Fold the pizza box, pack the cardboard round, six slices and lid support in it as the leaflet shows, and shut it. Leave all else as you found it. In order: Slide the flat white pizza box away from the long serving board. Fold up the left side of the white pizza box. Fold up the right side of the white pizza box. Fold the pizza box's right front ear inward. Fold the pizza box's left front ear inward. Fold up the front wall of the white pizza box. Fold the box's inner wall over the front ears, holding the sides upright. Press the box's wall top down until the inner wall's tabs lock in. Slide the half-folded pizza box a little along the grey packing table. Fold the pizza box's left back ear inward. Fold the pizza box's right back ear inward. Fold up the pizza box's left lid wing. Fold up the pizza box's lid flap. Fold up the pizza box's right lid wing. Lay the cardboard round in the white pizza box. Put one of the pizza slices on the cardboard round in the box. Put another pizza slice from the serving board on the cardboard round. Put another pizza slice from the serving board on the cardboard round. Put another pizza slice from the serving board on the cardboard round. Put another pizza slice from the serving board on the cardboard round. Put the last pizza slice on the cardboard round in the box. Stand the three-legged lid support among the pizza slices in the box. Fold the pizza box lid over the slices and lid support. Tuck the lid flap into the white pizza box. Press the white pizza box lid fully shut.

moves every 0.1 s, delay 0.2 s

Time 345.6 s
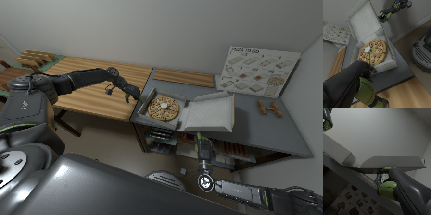C553 R551652312505560580503420560000t532578594i528610621m505540564r490537559l478537555e611606237 L459640363495600500400495508055t515502625i514407625m506456574r490460566l479461560e403562308 E517553

R486496511488487499500i502501499 Li501496500
R488496511488486499500
R490497512489486498500 Li501495499
R492498513490486498500i503502500
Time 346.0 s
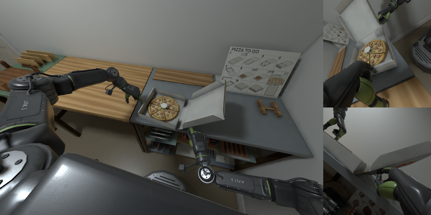C553 R544652316493571570492430571000t532578594i528609621m505540564r490537559l478537555e615599243 L459640363495600500400495508056t515502625i515406626m506456574r490460566l479461560e403562308 E517553

R494497513491487498500
R496496513493489498500 Li501494499
R498491510495492499500i503504498
R499483505496495499500i503504498e506481511 Li501493499
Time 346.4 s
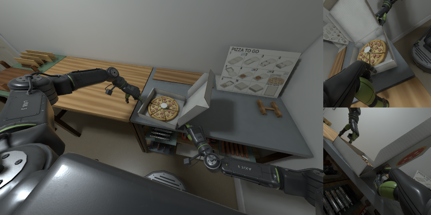C553 R540651321483581557476441577000t532578594i528607623m505540564r490537559l478537555e618591249 L459640363495600500400495508056t515502625i515406626m506456574r490460566l479461560e403562308 E517553

R499477504496497498500i503505498
R499476504496497498500i504507497
R496479505495497498500i503508497 Li501493498
R493482508493497497500i503508497
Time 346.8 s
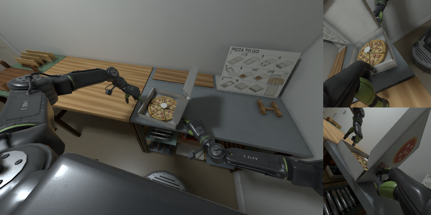C553 R540644324481585550469447579000t532578594i529606623m505540564r490537559l478537555e621583252 L459640363495600500400495508056t515502625i515405626m506456574r490460566l479461560e403562308 E517553

R489484509492497497500
R487486509492498496500i504510496 Li501491498
R488487513494496497500e489476527 Li501489498
R492490517498492498500i505511495e493479519
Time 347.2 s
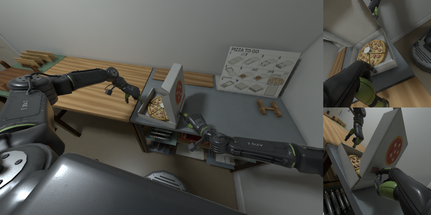C553 R537638327483590539464457583000t532578594i527605623m505540564r490537559l478537555e619573262 L458640363495600501400495508055t515502625i515408626m506456574r490460566l479461560e403562308 E517553

R497493520500490499500e495483513 Li501489498
R499493521500489500500 Li501489498
R499493521500489501500i502503498 Li501491498
R499493520501490500500
